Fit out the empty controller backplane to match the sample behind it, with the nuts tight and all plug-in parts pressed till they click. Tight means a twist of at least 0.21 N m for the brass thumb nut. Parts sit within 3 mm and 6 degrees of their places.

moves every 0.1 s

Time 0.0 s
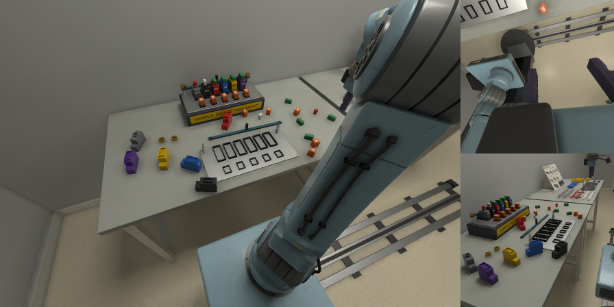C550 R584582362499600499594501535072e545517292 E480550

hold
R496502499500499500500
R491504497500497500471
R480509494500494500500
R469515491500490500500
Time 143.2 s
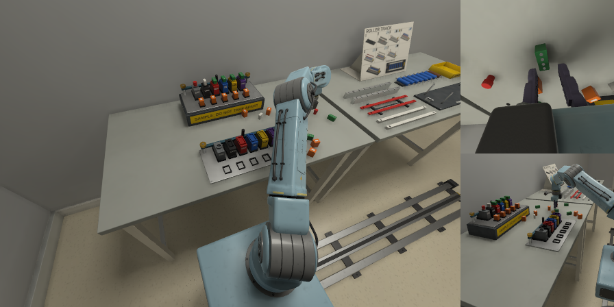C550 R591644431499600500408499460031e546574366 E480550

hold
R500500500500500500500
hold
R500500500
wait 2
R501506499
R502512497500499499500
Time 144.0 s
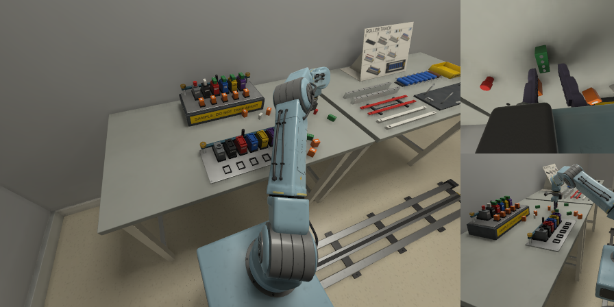C550 R591646431499600500408499460031e546574366 E480550

R501515497
R499513497
R500508498
R500502499
hold
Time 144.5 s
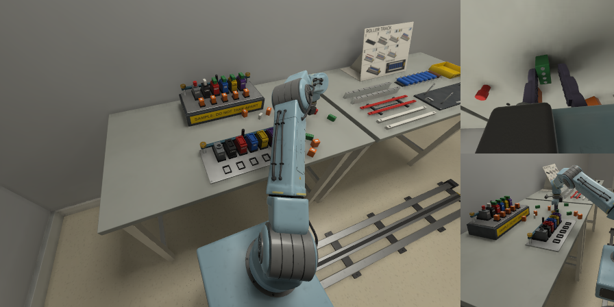C550 R591650430500600500409500459031e545575366 E480550

R500500500500500500469
hold
hold
hold
hold
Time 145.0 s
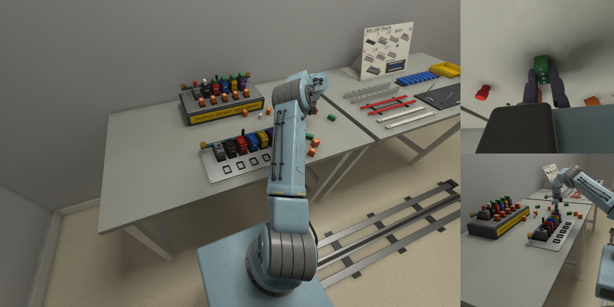C550 R591650430500600500409500459017e545575366 E480550

hold
hold
hold
R500493500
R499485499
R495472496
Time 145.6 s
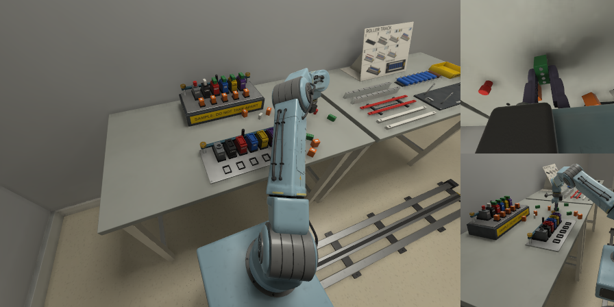C550 R591647430500600500409500459017e545574366 E480550

R488464491500501500500
R475467481
R462475471499502500500
R455483465499502500500
R452488462500502500500
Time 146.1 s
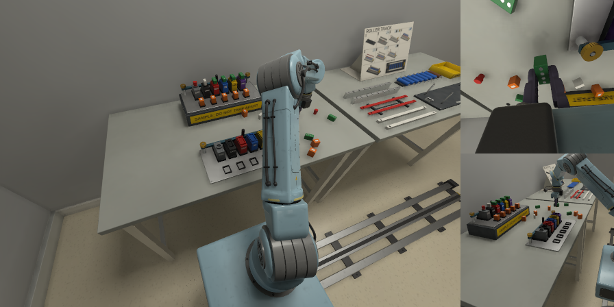C550 R573632416500600500408500461017e530555355 E480550

R451491460500503500500
R452492461
R456493465499502501500
R462496470499502500500
R473501479
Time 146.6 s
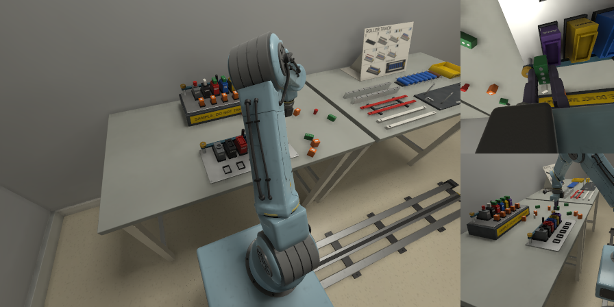C550 R550628398500600500406500465017e513539338 E480550

R484504488499501500500
R494504495
hold
hold
hold
hold
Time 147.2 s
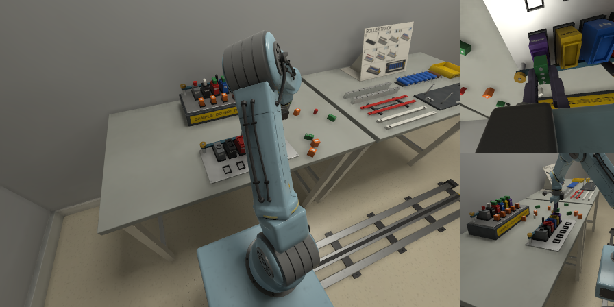C550 R548629396500600499406500465017e510538335 E480550

R500503501
R500507501500500501500
R500510501
R501511500
R500511500
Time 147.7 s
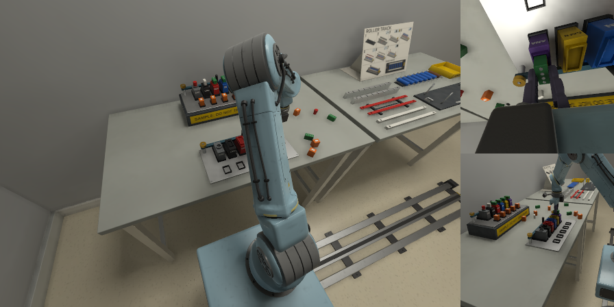C550 R548633396499600500406499465017e511539337 E480550

R499512500
R499511500
R499508500
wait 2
R499503500
R499498500
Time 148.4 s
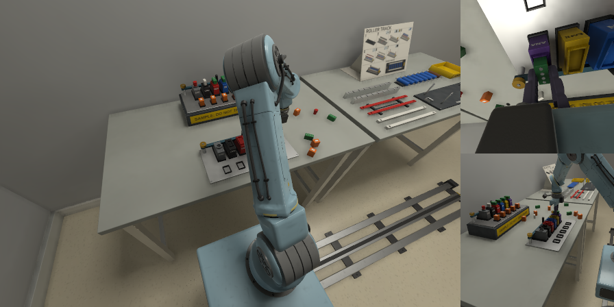C550 R548634396500600500406499465017e510540338 E480550

hold
hold
R500500499
R500501500500500500511
hold
hold
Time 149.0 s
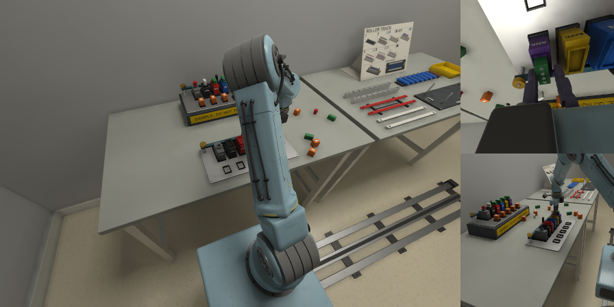C550 R548634396500600500406500465028e510540338 E480550

hold
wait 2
R502500500
R504500501
R503495501
R502488500
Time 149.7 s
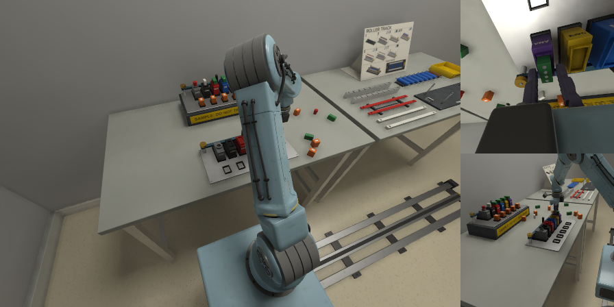C550 R549633396500600499406500465028e511540338 E480550

R503477499500499500500
R509473497500496500500
R524486489500490500500
R539503483500483500507
R547513480500480500500
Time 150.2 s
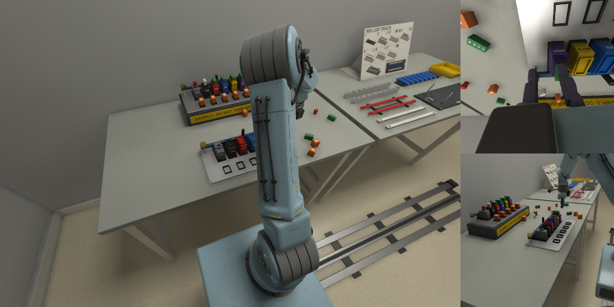C550 R561627391500600500414500448033e518535334 E480550

R549516479500479500500
R549517479500479500500
R548517479500479500500
R538517483500483500500
R529518487500488499500
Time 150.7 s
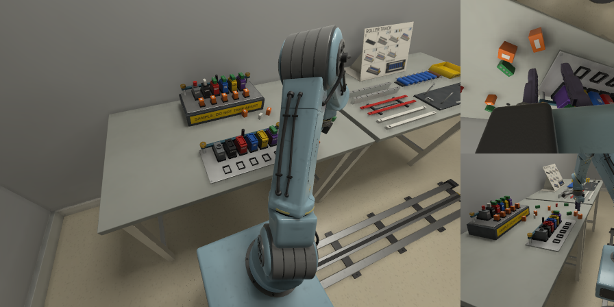C550 R585636381499600500438500422035e536535336 E480550

R516517493500493499500
R506514497
R501507500
R500502500
hold
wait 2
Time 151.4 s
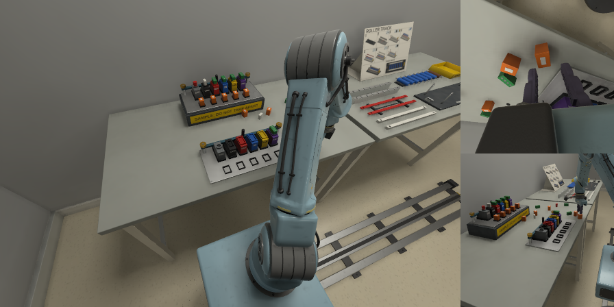C550 R588641379500600500441500419035e540537338 E480550

R502504500
R503509500
R504515499
R503519498
R502516497
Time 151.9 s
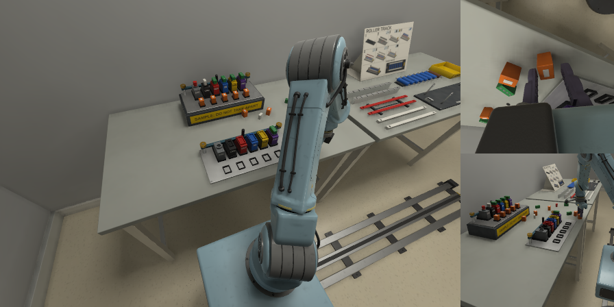C550 R589648379500600500441500419035e542540341 E480550

R500511497
R499505498
hold
hold
R500500501500500500465
hold
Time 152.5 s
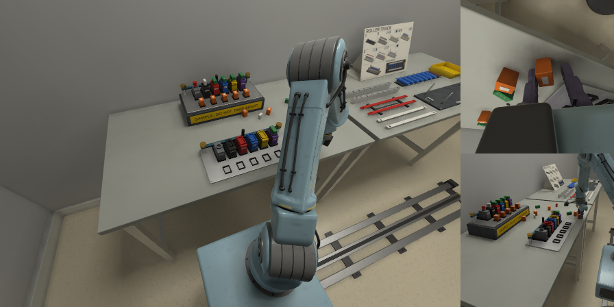C550 R589649378500600500441500419035e543541342 E480550

R500500500
hold
hold
hold
hold
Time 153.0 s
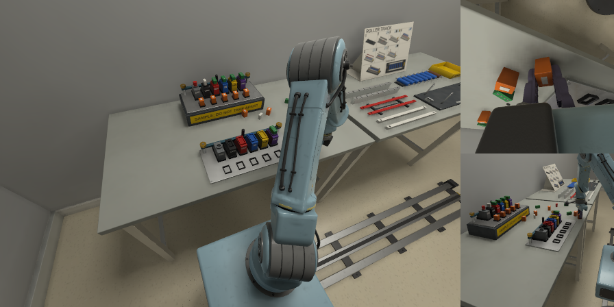C550 R589650378500600500441500419021e543541342 E480550

hold
R497494500500501500500
R492488500500504501500
R479485498500510501500
R465486498500516500500
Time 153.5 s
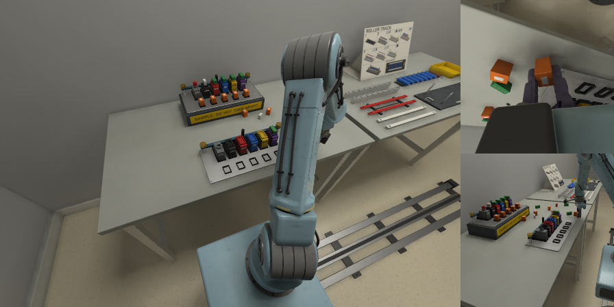C550 R583645378499600500433500426021e539539339 E480550

R451488497500523500500
R444492497500527500500
R446495497500526500500
R455498497500522500500
R471502498500514501500
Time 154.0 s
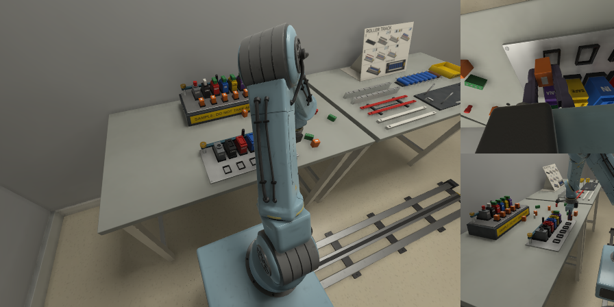C550 R557641376500600500408500461021e517534333 E480550

R483505499500508501500
hold
R498501500500501500500
hold
hold
hold
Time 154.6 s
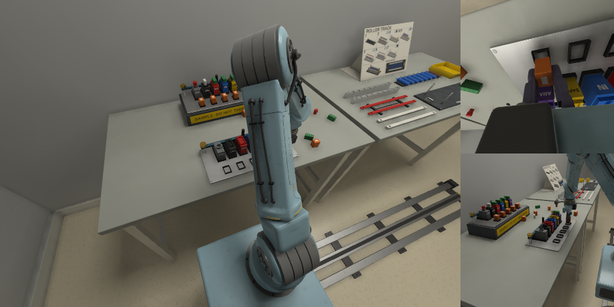C550 R554643376500600500406500466021e514535333 E480550

R501504500
R501508500
R501510500
R500509500
R500508500
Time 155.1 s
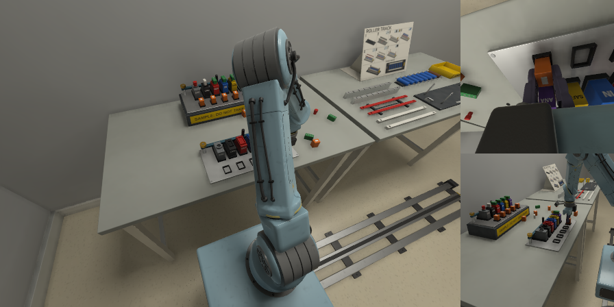C550 R554646376500600500406500466021e515537335 E480550

R499509500
R499512500
R499513500
R499510500
hold
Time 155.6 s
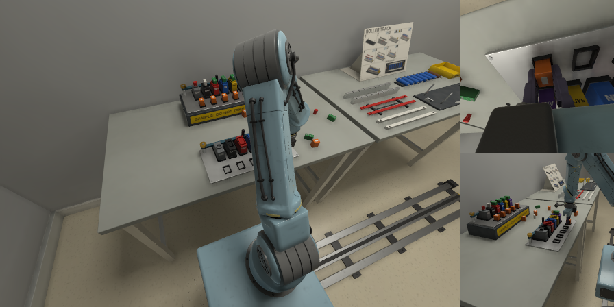C550 R554648377499600500406499466021e515538337 E480550

hold
R499504500
R499499500e502497498
R499498500e503497498
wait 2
R499498500500500501500
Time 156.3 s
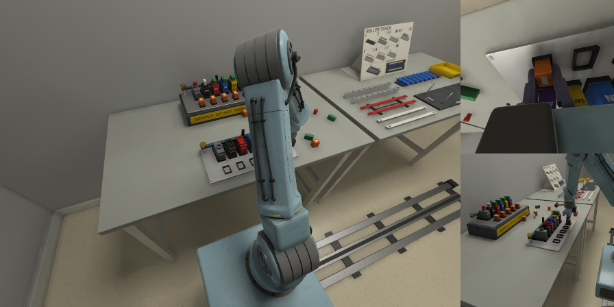C550 R554648376500600500406500466021e515537336 E480550

hold
hold
R499499500
R500501500500500500511
hold
